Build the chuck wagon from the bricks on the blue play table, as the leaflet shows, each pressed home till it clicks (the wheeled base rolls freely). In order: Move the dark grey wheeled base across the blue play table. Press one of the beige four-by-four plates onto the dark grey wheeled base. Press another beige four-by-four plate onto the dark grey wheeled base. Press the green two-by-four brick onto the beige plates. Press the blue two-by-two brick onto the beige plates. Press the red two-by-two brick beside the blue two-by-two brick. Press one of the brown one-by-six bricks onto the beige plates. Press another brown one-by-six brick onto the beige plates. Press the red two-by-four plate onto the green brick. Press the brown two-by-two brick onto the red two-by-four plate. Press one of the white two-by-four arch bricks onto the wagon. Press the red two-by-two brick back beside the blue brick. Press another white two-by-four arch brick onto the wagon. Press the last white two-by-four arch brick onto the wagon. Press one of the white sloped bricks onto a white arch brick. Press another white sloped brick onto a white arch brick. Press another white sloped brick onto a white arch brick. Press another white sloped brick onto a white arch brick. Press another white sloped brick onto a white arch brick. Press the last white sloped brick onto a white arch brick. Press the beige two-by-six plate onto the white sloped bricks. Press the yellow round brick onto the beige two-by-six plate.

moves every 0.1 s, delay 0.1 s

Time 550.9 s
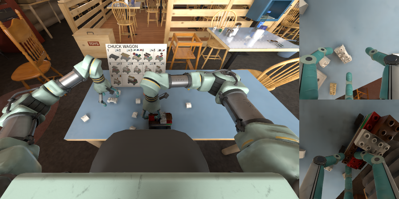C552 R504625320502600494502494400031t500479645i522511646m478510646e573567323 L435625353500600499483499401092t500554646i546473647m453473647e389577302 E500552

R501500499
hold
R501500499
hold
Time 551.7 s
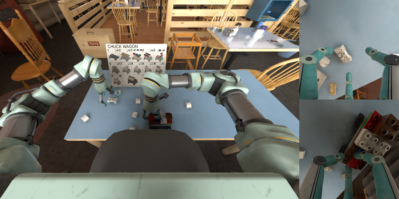C552 R504625320502600494501494400030t500479645i522511646m478510646e573567323 L435625353500600499483499401092t500554646i546473647m453473647e389577302 E500552

hold
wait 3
Ri495499499
hold
hold
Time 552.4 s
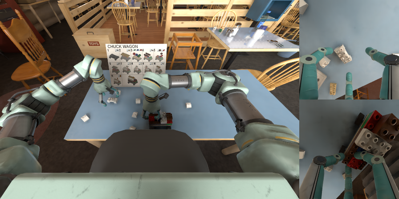C552 R504625320502600494501494400030t500479645i522511646m478510646e573567323 L435625353500600499483499401092t500554646i546473647m453473647e389577302 E500552

hold
hold
hold
Ri495499498
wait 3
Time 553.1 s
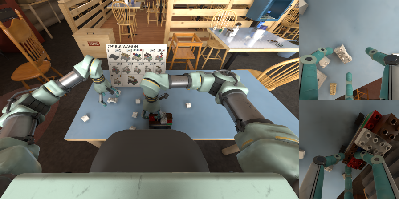C552 R504625320502600494501494400030t500479645i521511646m478510646e573567323 L435625353500600499483499401092t500554646i546473647m453473647e389577302 E500552

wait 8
R501498499
R501497499500500501500
R501497499500500502500
R501498499500500504500
